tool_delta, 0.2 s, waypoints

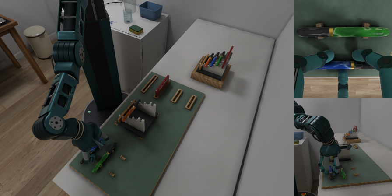R -205 654 277, 0 100 0, -88 0 -47, 38, tips 0 -27 153, 24 14 153, -23 14 153. Base. Camera 1526, 0 77 63, 100 0 0

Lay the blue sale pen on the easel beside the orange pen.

R500500500500500500501t500500500i500500500m500500500
